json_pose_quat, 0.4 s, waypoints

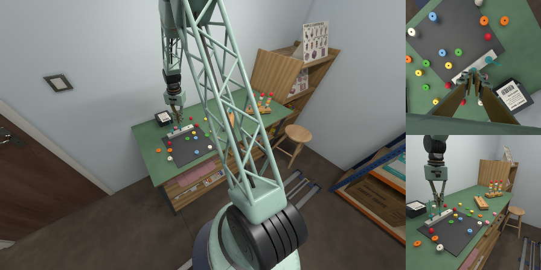R 798 -100 128, 0 0 -100, 71 71 0, 8. Camera 48 167 785, 59 -37 -72, -54 -84 0
{"arm": {"position": [0.798, -0.100, 0.128], "rotation": [0.000, 0.384, 0.923, -0.001], "gripper": 0.008}}

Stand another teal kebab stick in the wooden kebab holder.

{"arm": {"position": [0.799, -0.099, 0.128], "rotation": [0.006, 0.383, 0.924, -0.001], "gripper": 0.000}}
